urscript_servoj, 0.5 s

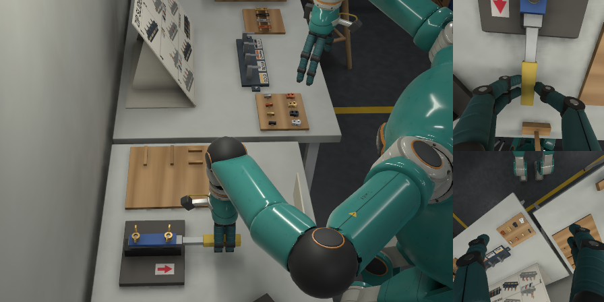R joints 126 50 -50 113 116 -111 10, 368 -53 242, 0 0 -100, 0 100 0, 126, tips 0 -75 146, 12 74 147, -12 74 147. L joints 139 111 -115 128 -82 77 -17, 384 369 52, 0 0 -100, 52 -85 0, 16, tips 0 16 145, 12 -17 146, -12 -17 146. Torso joints 363. Camera 79 996 971, 32 -65 -69, -88 -47 3
servoj([2.2013, 0.8709, -0.8782, 1.9805, 2.0256, -1.9346, 0.1709]) # right
rq_move(0) # right
set_thumb([0.000, -0.075, 0.146]) # right
set_index([0.012, 0.074, 0.147]) # right
set_middle([-0.012, 0.074, 0.147]) # right
servoj([2.4242, 1.9292, -2.0150, 2.2386, -1.4318, 1.3495, -0.2949]) # left
rq_move(222) # left
set_thumb([0.000, 0.016, 0.145]) # left
set_index([0.012, -0.017, 0.146]) # left
set_middle([-0.012, -0.017, 0.146]) # left
set_torso([0.363])

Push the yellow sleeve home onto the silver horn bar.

servoj([2.4155, 1.9154, -2.0121, 2.2004, -1.4243, 1.3446, -0.3229]) # left
rq_move(252) # left
set_thumb([0.000, -0.006, 0.135]) # left
set_index([0.012, 0.002, 0.138]) # left
set_middle([-0.012, 0.000, 0.140]) # left
